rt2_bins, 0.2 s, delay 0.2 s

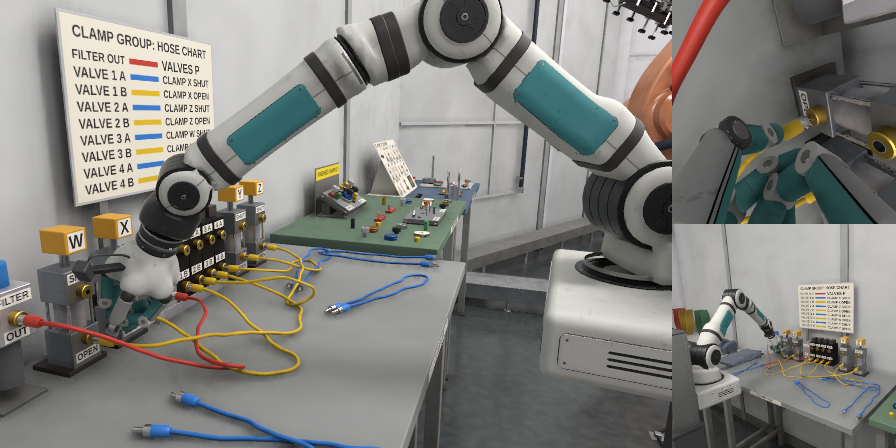R 746 299 78, 49 9 -86, 43 -89 15, 25, tips 0 -14 147, -20 6 93, 15 21 146, -12 17 148, 12 4 125. Base. Camera 159 806 393, 40 -89 -22, -91 -41 1

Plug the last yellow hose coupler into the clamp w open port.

0 129 127 126 126 127 130 219 128 128 128 128 128 128 128 128 128 128 128 128 128 128 128 128 128 128
